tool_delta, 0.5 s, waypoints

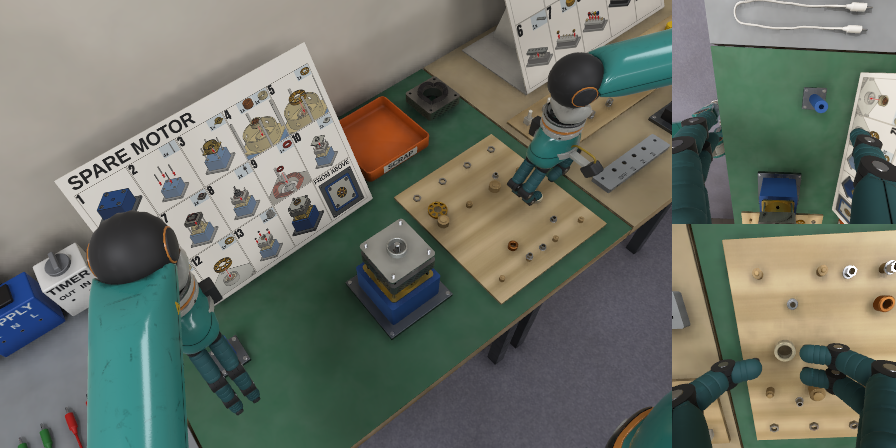R 268 747 557, 0 100 0, -82 0 -58, 32, tips 0 -28 129, 12 22 131, -12 21 131. L -217 607 237, 0 100 0, -57 1 82, 126, tips 0 76 146, 12 -74 147, -12 -74 147. Base. Camera 778, -9 82 56, 99 11 0

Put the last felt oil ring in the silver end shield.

R497501526501500500493t500506500i500500500m500500500 L500500500500500500499t500500500i500500500m500500500
